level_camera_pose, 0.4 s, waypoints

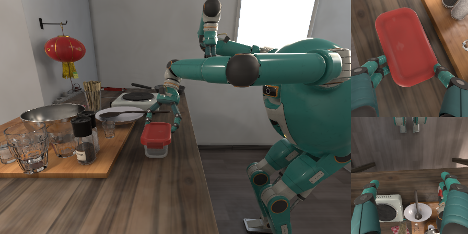R 147 85 905, 0 100 0, 1 0 -100, 126, tips 0 -75 146, 12 74 147, -12 74 147. L -51 280 680, -22 85 -48, -92 -2 39, 90, tips 0 57 145, 12 -54 147, -12 -45 146. Camera 345, 0 34 94, 100 -1 0
R537521476500600500501500400126t500500500i500500500m500500500 L487570420478585452408498539090t500500500i500500500m500500500

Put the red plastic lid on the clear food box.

R536521476 L487573420477584452408498540073t500468498i500524499m500526496
